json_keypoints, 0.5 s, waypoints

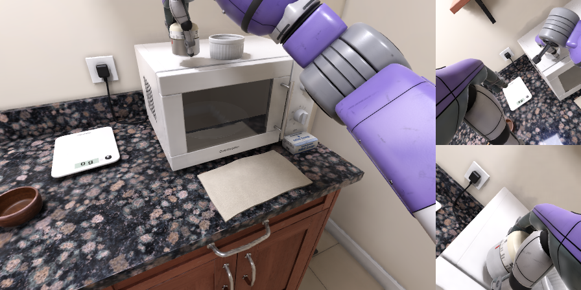R 692 -194 314, 15 -13 -98, 99 7 14, 55, tips 14 11 124, 21 80 125, 4 82 125, -12 78 121. L 420 -27 528, 0 0 -100, -100 0 0, 96, tips 15 12 123, 21 -106 124, 4 -106 125, -13 -107 122. Camera 171 -37 410, 75 -35 -56, -42 -91 0
{"right": {"points": [674.2, -178.2, 431.6, 655.3, -196.2, 308.6, 729.5, -191.0, 319.3], "thumb": [14.1, 11.0, 124.3], "index": [21.4, 79.9, 125.4], "middle": [3.8, 82.5, 124.6], "ring": [-11.9, 77.5, 121.4]}, "left": {"points": [419.7, -26.7, 648.2, 361.8, -26.6, 528.2, 477.8, -26.7, 528.2], "thumb": [15.1, 12.0, 123.1], "index": [21.1, -105.6, 124.2], "middle": [4.0, -106.2, 125.3], "ring": [-12.5, -106.9, 121.5]}}

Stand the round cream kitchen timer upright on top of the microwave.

{"right": {"points": [689.9, -178.5, 426.9, 679.2, -196.2, 304.9, 738.9, -192.0, 314.1], "thumb": [15.8, 33.0, 121.3], "index": [21.0, 67.2, 124.3], "middle": [3.9, 76.7, 123.4], "ring": [-12.1, 75.5, 121.3]}, "left": {"points": [419.3, -26.6, 648.3, 361.3, -26.6, 528.3, 477.3, -26.7, 528.3]}}
